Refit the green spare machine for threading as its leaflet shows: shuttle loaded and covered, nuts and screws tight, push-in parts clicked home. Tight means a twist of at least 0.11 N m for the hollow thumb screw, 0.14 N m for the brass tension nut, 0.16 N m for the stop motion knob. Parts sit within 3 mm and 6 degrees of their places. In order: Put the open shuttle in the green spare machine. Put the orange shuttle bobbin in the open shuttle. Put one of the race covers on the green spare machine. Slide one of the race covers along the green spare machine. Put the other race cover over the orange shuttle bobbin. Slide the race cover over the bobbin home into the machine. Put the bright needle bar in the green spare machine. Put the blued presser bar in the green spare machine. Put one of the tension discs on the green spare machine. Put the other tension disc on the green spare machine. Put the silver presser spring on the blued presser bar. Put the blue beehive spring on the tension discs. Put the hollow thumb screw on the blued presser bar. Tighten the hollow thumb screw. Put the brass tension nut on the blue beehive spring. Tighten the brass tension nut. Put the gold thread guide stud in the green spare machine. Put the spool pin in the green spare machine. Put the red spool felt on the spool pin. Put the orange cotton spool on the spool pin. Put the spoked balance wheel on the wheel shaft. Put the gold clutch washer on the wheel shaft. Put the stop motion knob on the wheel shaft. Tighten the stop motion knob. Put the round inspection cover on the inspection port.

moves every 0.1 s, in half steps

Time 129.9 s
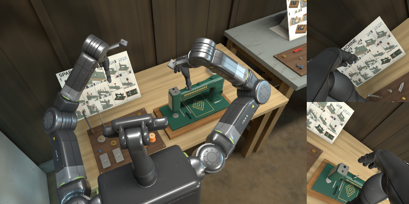C548 R514661422500600500463500593096t515488623i521606624m504606625r487607622l472604602e581665402 L432659437500600500537500407096t515512623i521394624m504394625r487393622l472396602e397661374

R498498496 L498498496
L476510503504500502500e475504491
L443530515510500503500e439508475
R498496498 L415546521514500505500e414508459
L405548521514500505500e413518453
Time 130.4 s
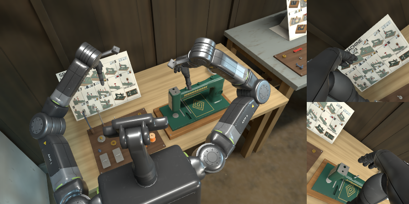C548 R514661422500600500463500593096t515488623i521606624m504606625r487607622l472604602e581665403 L419665441497600507537508407096t515512623i521394624m504394625r487393622l472396602e386662369

L407548519514500503500e428534462
L407552523514500503500
L407548525514500505500
L405546523516500507500
L407548521516500505500
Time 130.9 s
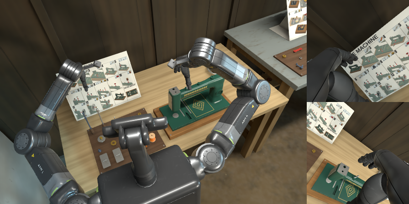C548 R514661422500600500463500593096t515488623i521606624m504606625r487607622l472604602e581665402 L395678448492598520536521409096t515512623i521394624m504394625r487393622l472396602e370673360

L409548521516500505500
L417548519514500505500
L429550512510500505500
L436552510510500503500
L440552509510500503500
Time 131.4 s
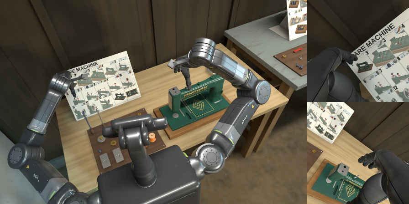C548 R514661422500600500463500593096t515488623i521606624m504606625r487607622l472604602e581665402 L376692453489595530535532412096t515512623i521394624m504394625r487393622l472396602e362685351

L440554509510500503500
L440552509510498503500
L454540505
L478518501504500502500
hold
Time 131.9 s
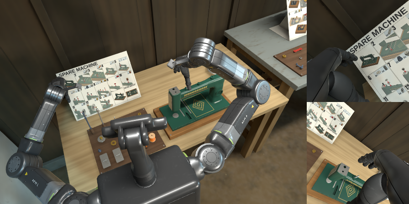C548 R514661422500600500463500593096t515488623i521606624m504606625r487607622l472604602e581665402 L365701455487593535534538414096t515512623i521394624m504394625r487393622l472396602e358692346

hold
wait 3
L500496496
hold
hold
hold
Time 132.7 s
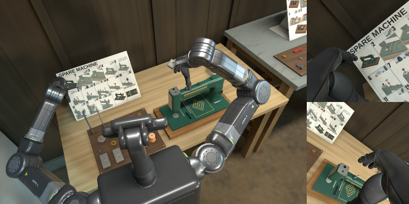C548 R514661422500600500463500593096t515488623i521606624m504606625r487607622l472604602e581665402 L365701455486592535534538414096t515512623i521394624m504394625r487393622l472396602e358692345

L535498514
L570496528
L590498537
L588500537
L586500535
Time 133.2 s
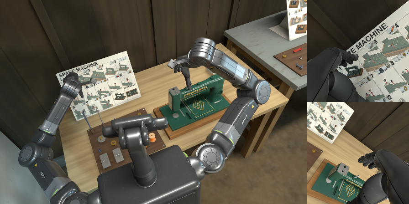C548 R514661422500600500463500593096t515488623i521606624m504606625r487607622l472604602e581665402 L383701463486593535534538414096t515512623i521394624m504394625r487393622l472396602e366692355

L584498533e551490549
L584498535e555486549
L586498537e561488551
L586502539e567492548
L580502536e564492543
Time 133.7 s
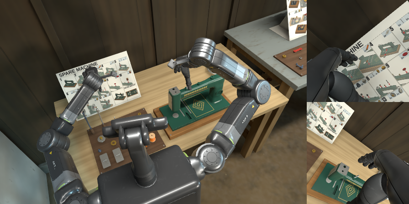C548 R515661422500600500463500593096t515488623i521606624m504606625r487607622l472604602e581665402 L405702474486593535534538414096t515512623i521394624m504394625r487393622l472396602e381690368

L551498521
hold
L498496496
hold
hold
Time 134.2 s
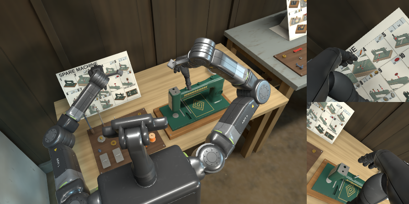C548 R514661422500600500463500593096t515488623i521606624m504606625r487607622l472604602e581665402 L410702475486592535534538414096t515512623i521394624m504394625r487393622l472396602e386689371

hold
L506478472494500496500
L511460445490500495500
L512446433490500495500
L512448433488500495500
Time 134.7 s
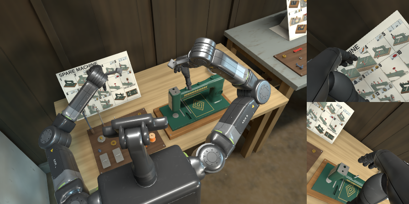C548 R514661422500600500463500593096t515488623i521606624m504606625r487607622l472604602e581665402 L412695465489595530535532412096t515512623i521394624m504394625r487393622l472396602e383687370

L516450435486500495500
L516454433486502497500
L510468425488506497500e475480483
L503484416488512497500
L499494408488516497500
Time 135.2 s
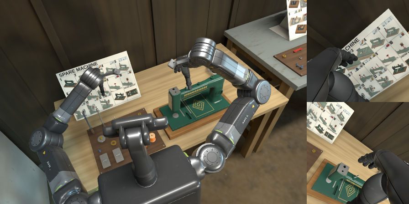C548 R515661422500600500463500593096t515488623i521606624m504606625r487607622l472604602e581665402 L416687447493598520531521407096t515512623i521394624m504394625r487393622l472396602e377682366

L497494406488518497500
L499494408488518497500
L503494408488518497500
L503496410488518497500e464496464
L501498408488518497500e455478452
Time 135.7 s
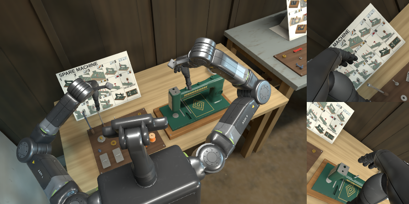C548 R515661422500600500463500593096t515488623i521606624m504606625r487607622l472604602e581665402 L416687423498599511516511402096t515512623i521394624m504394625r487393622l472396602e367684357

L501506404488518499500e449466441
L500514400490518499500e453480443
L502520398490518499500e461502446
L502524398490518499500e467514450
L502522400490518499500
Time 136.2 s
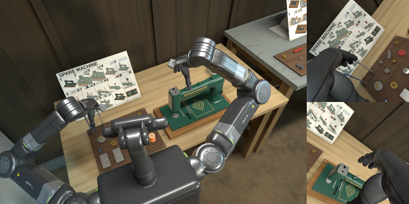C548 R514661422500600500463500593096t515488623i521606624m504606625r487607622l472604602e581665402 L417690401500600504503504400096t515512623i521394624m504394625r487393622l472396602e356681343

L503522406490516499500
L503512440494510500500
L501504474
L500500496498502500500
hold
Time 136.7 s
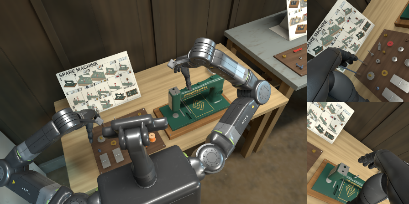C548 R514661422500600500463500593096t515488623i521606624m504606625r487607622l472604602e581665402 L418694388500600500495500400096t515512623i521394624m504394625r487393622l472396602e352683337

hold
hold
Ri499500500m500493500r500499500
Ri497500500m500467494r500480501l501492504
Ri495500500m501444473r501448487l503463506
Ri495500500m502449457r502437457l507439486
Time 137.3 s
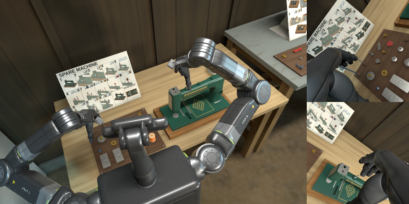C548 R514661422500600500463500593086t515488623i518605624m505572618r488583622l473592608e581665402 L418694388500600500495500400096t515512623i521394624m504394625r487393622l472396602e352683337

Rm501472460r502457447l506446460
Rm501492478r502485460l505472455
Rm501498493r501499486l501496473
Rm500499494r500500498l500500491
Rr500500498
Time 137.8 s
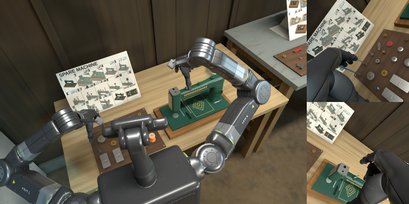C548 R514661422500600500463500593072t515488623i515605624m506544576r490540569l479539563e581665402 L418694388500600500495500400096t515512623i521394624m504394625r487393622l472396602e352683337

Rm500500497r500501497l500500498
Rr500500498
Rr500500499l500500498
Rr500500499l500500498
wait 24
R468522500502490496500t500503501i500491502e502494498
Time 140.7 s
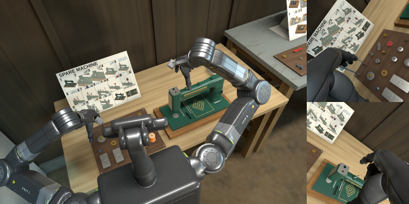C548 R514661422500600500463500593072t515488623i515605624m506544575r490540566l478539560e581665402 L418694388500600500495500400096t515512623i521394624m504394625r487393622l472396602e352683337

R438548501504480494500t500509502i500486502e496490500
R420562502506476492500t500511501i500484497e481494513
R418560501506476492500t500512501i500488493e467502526
R418560501506476492500t500509498i500491488
R424560502506476494500t500509493i500494490
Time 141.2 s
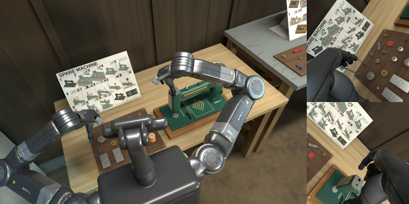C548 R496676423507600505445500584047t515502625i515584618m506544575r490540566l478539560e575664407 L418694388500600500495500400096t515512623i521394624m504394625r487393622l472396602e352683337

R432564506506478494500t500511485i501492489
R440570509506480494500t500511484i501489493
R445572515508480496500t500510488i501491496
R445572517508480496500t501510494i500497499
R445572517508482496500t500502500i500499500
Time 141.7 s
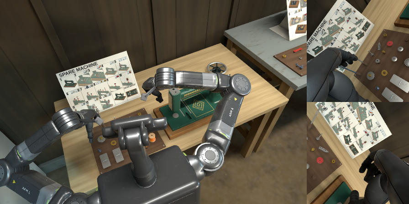C548 R480694427512599512431500572024t516519607i517572608m506544575r490540566l478539560e566671414 L418694388500600500495500400096t515512623i521394624m504394625r487393622l472396602e352683337

R445570517506482496500t500503499i501494498m500500498r500500499l501500499
R447572517506482496500t500499500i500498500m500500499r500500501l501500500
R447572517508482496500t501503499m500500501r500500501
R449574517508482496500i500499500m500500501r499500500
R453572517508482496500t501507498i501494498m500500497r500500497l500500498
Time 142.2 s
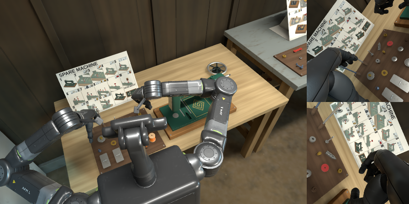C548 R466713432514597519420500560019t517522606i517569607m506544574r490540566l479539560e556680419 L417694388500600500495500400096t515512623i521394624m504394625r487393622l472396602e352683337

R470546510504488496500t500501500i500499500m500500499r500500499l500501500
R488516503i500503501m500500501r500500501
R500498498t500498501m500500502l500500501
Rr500500501
hold
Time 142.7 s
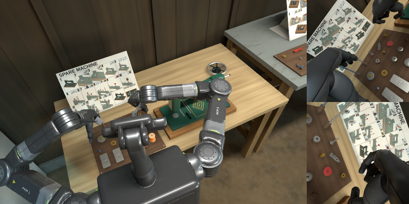C548 R462719433515597521417500555018t517524606i517570607m506544574r490540566l479539560e553683420 L418694388500600500495500400096t515512623i521394624m504394625r487393622l472396602e352683337

hold
R502496498
hold
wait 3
Rt500498504i498504506
Rt500489514i497514515
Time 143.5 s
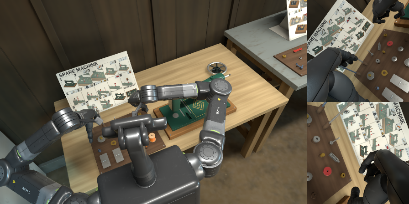C548 R462719433515597521417500555019t517523606i517570608m506544574r490540566l479539560e553683420 L417694388500600500495500400096t515512623i521394624m504394625r487393622l472396602e352683337

Rt502478517i498527516
Rt498471513i500529509
Rt499475504
Rt498487500i501508499
Rt499494498
